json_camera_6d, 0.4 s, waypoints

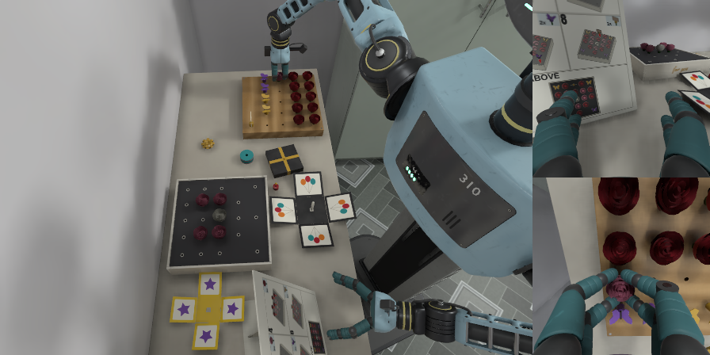R 47 -372 1200, 0 53 85, 5 85 -53, 2, tips 20 -12 130, 19 7 128, -19 12 130, -19 -8 129. L 167 305 782, -94 -2 33, 20 -83 52, 112, tips 19 66 131, 19 -66 131, -19 -66 131, -19 66 131. Base. Camera 1642, -1 -53 -85
{"right": {"position": [0.047, -0.372, 1.200], "rotation": [0.999, -0.043, 0.022, 0.048, 0.846, -0.531], "gripper": 0.002, "thumb": [0.020, -0.012, 0.130], "index": [0.019, 0.007, 0.128], "middle": [-0.019, 0.012, 0.130], "ring": [-0.019, -0.008, 0.129]}, "left": {"position": [0.167, 0.305, 0.782], "rotation": [-0.261, -0.553, -0.791, 0.199, -0.833, 0.517], "gripper": 0.112, "thumb": [0.019, 0.066, 0.131], "index": [0.019, -0.066, 0.131], "middle": [-0.019, -0.066, 0.131], "ring": [-0.019, 0.066, 0.131]}, "base": [0.000, 0.000, 0.000]}

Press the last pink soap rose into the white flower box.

{"right": {"position": [0.046, -0.378, 1.190], "rotation": [0.999, -0.046, 0.019, 0.050, 0.850, -0.525], "gripper": 0.000, "thumb": [0.019, -0.007, 0.128], "index": [0.019, 0.005, 0.128], "middle": [-0.019, 0.003, 0.126], "ring": [-0.019, -0.006, 0.128]}, "left": {"position": [0.166, 0.306, 0.782], "rotation": [-0.262, -0.552, -0.792, 0.199, -0.833, 0.516], "gripper": 0.112, "thumb": [0.019, 0.066, 0.131], "index": [0.019, -0.066, 0.131], "middle": [-0.019, -0.066, 0.131], "ring": [-0.019, 0.066, 0.131]}, "base": [0.000, 0.000, 0.000]}
